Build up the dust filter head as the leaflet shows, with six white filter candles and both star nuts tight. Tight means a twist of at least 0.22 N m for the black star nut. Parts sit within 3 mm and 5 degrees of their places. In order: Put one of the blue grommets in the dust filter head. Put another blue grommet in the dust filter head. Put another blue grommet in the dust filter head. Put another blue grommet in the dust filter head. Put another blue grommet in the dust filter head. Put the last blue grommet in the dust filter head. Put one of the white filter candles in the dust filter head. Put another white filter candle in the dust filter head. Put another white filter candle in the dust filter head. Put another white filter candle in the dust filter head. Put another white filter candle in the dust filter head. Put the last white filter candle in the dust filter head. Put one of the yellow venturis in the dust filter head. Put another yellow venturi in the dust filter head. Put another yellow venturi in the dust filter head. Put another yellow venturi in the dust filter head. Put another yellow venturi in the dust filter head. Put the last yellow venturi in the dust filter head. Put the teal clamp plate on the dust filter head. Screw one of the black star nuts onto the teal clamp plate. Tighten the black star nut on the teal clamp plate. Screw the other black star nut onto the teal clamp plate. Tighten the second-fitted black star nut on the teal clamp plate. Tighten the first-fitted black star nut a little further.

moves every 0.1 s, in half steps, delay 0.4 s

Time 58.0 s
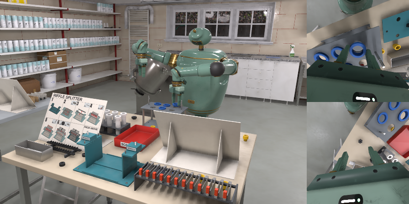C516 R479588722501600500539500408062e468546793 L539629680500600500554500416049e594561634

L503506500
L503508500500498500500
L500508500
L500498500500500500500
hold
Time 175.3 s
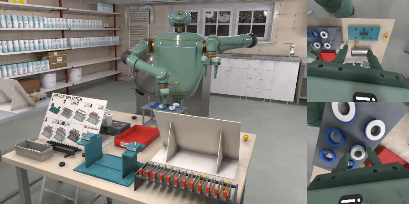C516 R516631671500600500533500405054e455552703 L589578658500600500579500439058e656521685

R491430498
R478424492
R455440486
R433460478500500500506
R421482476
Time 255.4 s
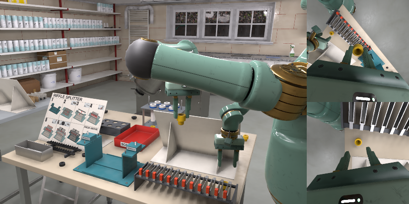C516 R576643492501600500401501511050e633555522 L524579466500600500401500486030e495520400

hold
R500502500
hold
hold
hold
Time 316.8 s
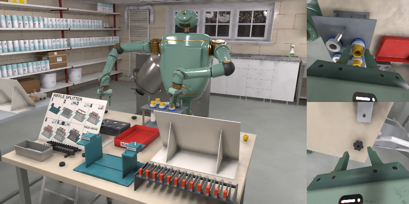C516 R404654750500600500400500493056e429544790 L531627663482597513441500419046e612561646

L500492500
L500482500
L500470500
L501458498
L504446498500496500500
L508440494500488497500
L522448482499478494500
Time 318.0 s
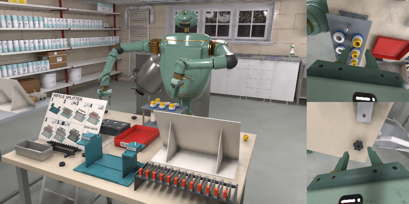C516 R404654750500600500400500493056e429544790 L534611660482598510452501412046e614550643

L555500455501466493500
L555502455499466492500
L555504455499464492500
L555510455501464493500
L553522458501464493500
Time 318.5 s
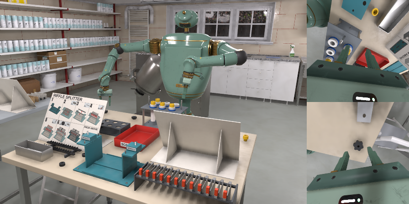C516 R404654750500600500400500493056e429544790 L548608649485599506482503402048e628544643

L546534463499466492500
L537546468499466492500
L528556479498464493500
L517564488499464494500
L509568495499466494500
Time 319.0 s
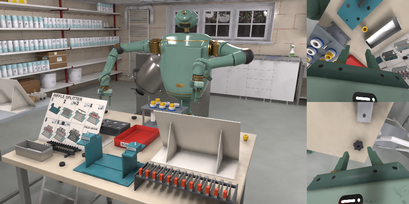C516 R404654750500600500400500493056e429544790 L564612636492600502519504402048e639543646

L506570499499470494500
L502570501499474494500
L502570501500484497500
L502568501
L501562498
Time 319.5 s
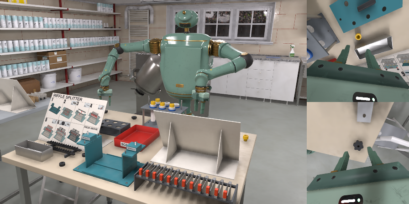C516 R404654750500600500400500493056e429544790 L570630632498600500551501414048e638549647

L501552498
L500540500
L499530502
L499520502
L502514501
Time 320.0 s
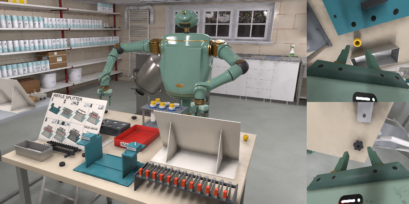C516 R404654750500600500400500493056e429544790 L570648631500600500559500419048e633559648

hold
hold
hold
L500512500
L500524500
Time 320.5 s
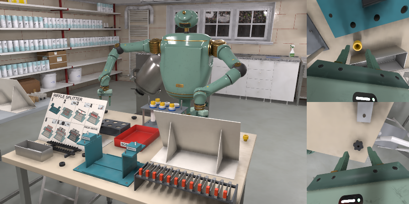C516 R404654750500600500400500493056e429544790 L570655632500600500559500419048e631564649

L500530500
L499530502
L500524500
L502516501
hold
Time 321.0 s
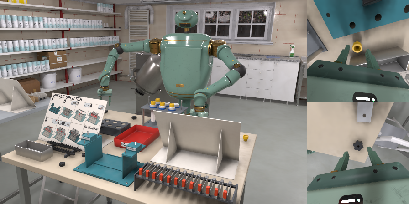C516 R404654750500600500400500493056e429544790 L570659631500600500559500419048e630566649

hold
L500500500498500499496
hold
hold
L500498500500500500496
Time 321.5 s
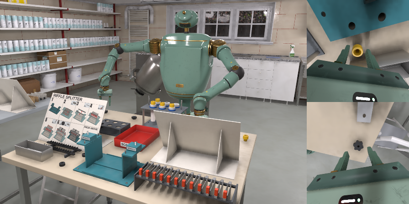C516 R404654750500600500400500493056e429544790 L570664632500600500559500419048e628569650

hold
L500500500500500500496
hold
L502500501500500500496
hold
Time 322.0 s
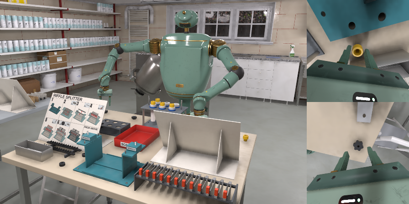C516 R404654750500600500400500493056e429544790 L570664632500600500559499419040e628569650

L502498501500500500496
hold
L500500500500500500496
hold
L500500500500500500505
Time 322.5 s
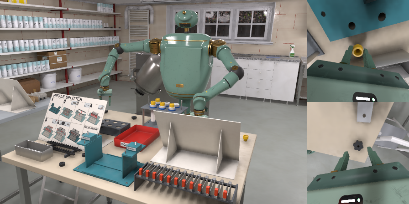C516 R404654750500600500400500493056e429544790 L570664632501600500559499419032e628569650

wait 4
L500500500
hold
hold
L500490500
L502476501
L502460501
L500446500e513464487
L500428500
L499414502
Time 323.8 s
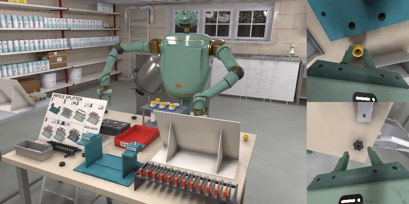C516 R404654750500600500400500493056e429544790 L570663632501600500559499419031e628569650

L499410502
L500410500
L500410500
L499412502
L494412508503506500500
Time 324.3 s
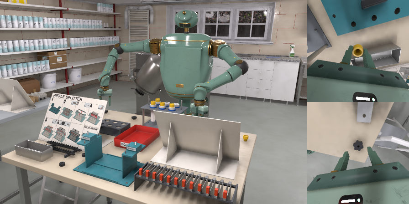C516 R404654750500600500400500493056e429544791 L570646632500600499559499419031e633559647

L486414520503510500500
L474424535501510498500
L461436548501510498500
L452456559500512500500
L446472565500512500500
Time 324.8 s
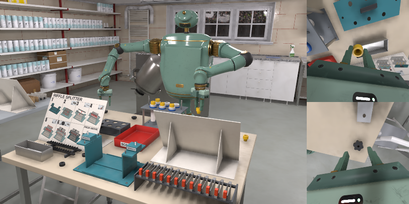C516 R404654750500600500400500493056e429544791 L569621632500600500557500418031e638546646

L444486568502510501500
L443498569502510501500
L444502571502512501500
L446500572502512501500
L446500572500510500500
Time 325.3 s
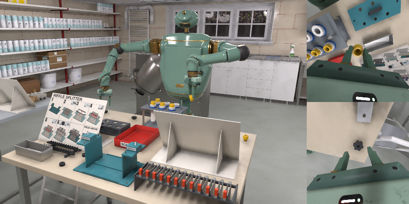C516 R404654750500600500400500493056e429544791 L558606646500600499549499413031e629537643

L446500572500510500500
L444500571502510501500
L445500569502510501500
L449510564502508501500
L456522557
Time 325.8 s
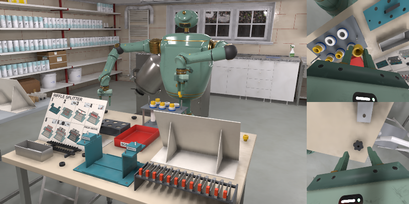C516 R404654750500600500400500493056e429544791 L543606665500600500539500408031e609536642

L467534543
L478544526
L490544512
L496536505
L499526502
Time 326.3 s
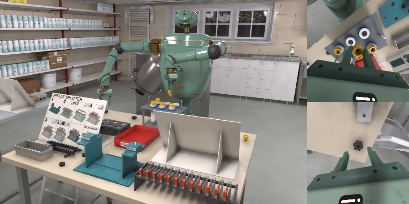C516 R404654750500600500400500493056e429544791 L528609683501600501533500405031e588537647

L502518501
L502508501
L500502500
hold
hold
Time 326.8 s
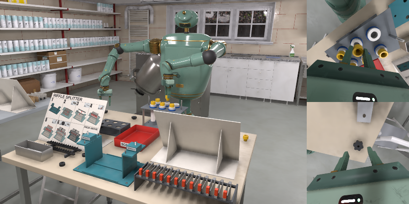C516 R404654750500600500400500493056e429544791 L525619687500600501533501405031e583545649

hold
L500502503
L499506504
L496506505
L497504503
hold
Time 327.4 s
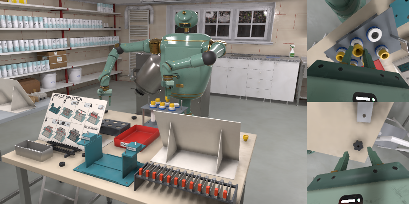C516 R404654750500600500400500493056e429544791 L525621687500600501533501405031e583546649

hold
hold
L499500502
hold
L499502502
L500506500
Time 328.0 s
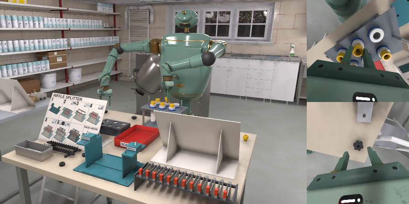C516 R404654750500600500400500493056e429544791 L524622688500600501533501405031e583547650

L500508500
L500508500
L502508501
L502508501
L502508501
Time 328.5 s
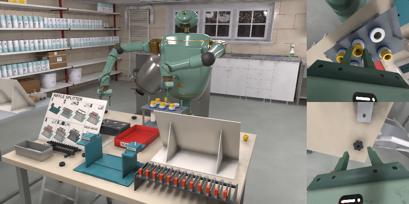C516 R404654750500600500400500493056e429544791 L524623688500600501533501405031e582547650

L500508500
L500506500
L500506500
L500508500
L502508501
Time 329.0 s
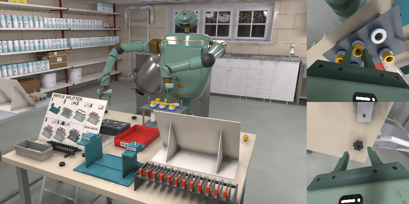C516 R404654750500600500400500493056e429544791 L524626688500600501533501405031e582549650

L500500500
hold
hold
hold
hold
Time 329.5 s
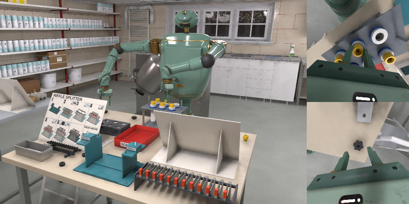C516 R404654750500600500400500493056e429544791 L524627688500600500533500405031e582550651

hold
L503500500500500500515
hold
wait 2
L500488503
L500474503
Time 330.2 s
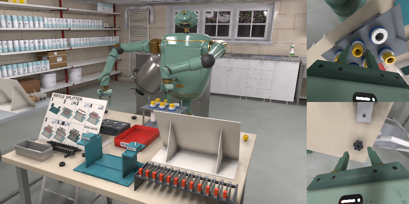C516 R404654750500600500400500493056e429544791 L524627688500600501533501405046e582550650

L500460500
L501446498
L512434495
L528432485
L551452470
L570476456
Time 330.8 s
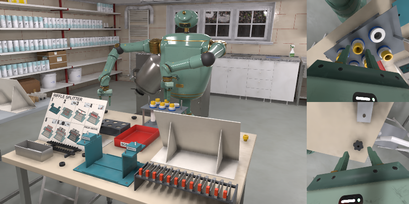C516 R404654750500600500400500493056e429544791 L524623688500600501533501405046e582547650

L579492451
L580500450498500499505e596504481
L579502451
L578502453
L578506456501500498497
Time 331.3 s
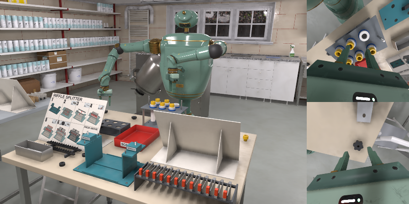C516 R404654750500600500400500493056e429544791 L534608682499600501533501405046e594535645

L580508457
L578510456
L577510454
L578512456498500499500
L577516457
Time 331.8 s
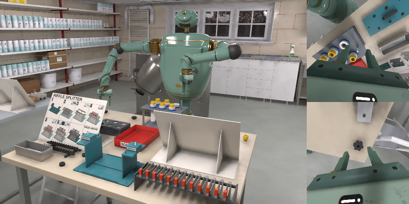C516 R404654750500600500400500493056e429544790 L555608669499600500532501405048e621536642

L576520459
L576520459
L575522456
L577524454
L578524453
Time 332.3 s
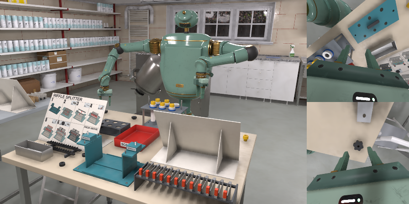C516 R404654750500600500400500493056e429544790 L577611656499600500532501405048e647539649

L576524452
L575522453
L577522457
L577522460
L574522460
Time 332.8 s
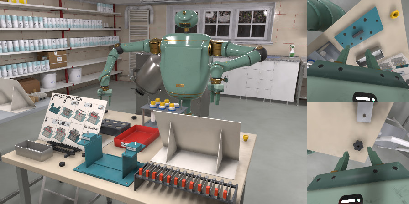C516 R404654750500600500400500493056e429544790 L598618644499600501532501405048e666541661

L576522459
L573524459
L568530458
L563542461
L554558469
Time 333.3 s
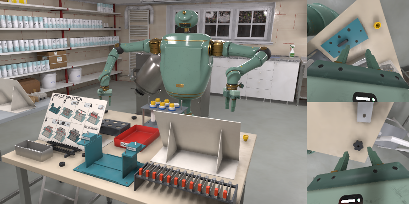C516 R404654750500600500400500493056e429544790 L620625632500600501532501405048e675542670

L542570478
L524570484
L509564492
L501554498e478518479
L500544500
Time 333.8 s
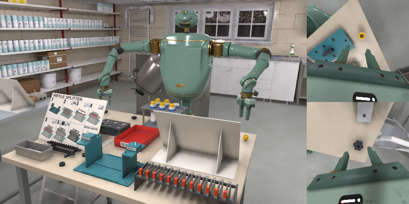C516 R404654750500600500400500493056e429544790 L638636621500600501532501405048e675544671

L498530499
L499520502
L502508501
L500502500
hold
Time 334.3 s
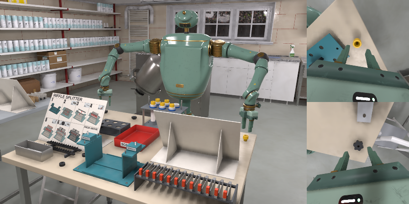C516 R404654750500600500400500493056e429544791 L641651619500600500532501405048e670550666

hold
hold
L502512501
L502524504
L501530506
L502528504
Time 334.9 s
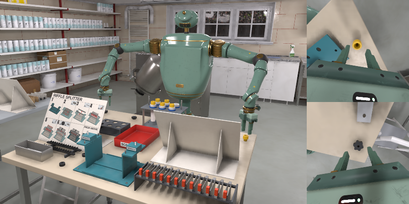C516 R404654750500600500400500493056e429544791 L641655619500600500532500405048e669552665

L501524506
L500514503498500499500
L502506501
hold
hold
